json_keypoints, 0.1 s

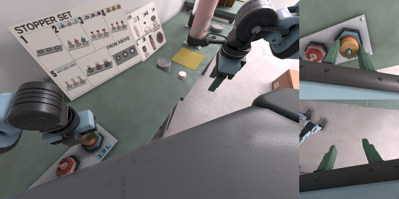R 377 -349 119, 0 0 -100, 78 -63 0, 60. L 349 132 56, 0 0 -100, 2 -100 0, 41. Base. Camera 175 -24 458, 51 -18 -84, -34 -94 0
{"right": {"points": [376.7, -349.5, 238.8, 345.5, -323.9, 118.9, 407.8, -374.1, 118.7]}, "left": {"points": [348.7, 131.6, 176.2, 349.1, 101.4, 56.2, 347.9, 162.2, 56.3]}, "base": [0.0, 0.0, 0.000]}

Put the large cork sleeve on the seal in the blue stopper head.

{"right": {"points": [376.7, -349.7, 239.0, 345.5, -324.1, 119.1, 407.7, -374.3, 118.9]}, "left": {"points": [348.6, 131.5, 176.1, 349.3, 95.3, 56.1, 347.8, 168.1, 56.2]}, "base": [-0.1, 0.0, 0.000]}
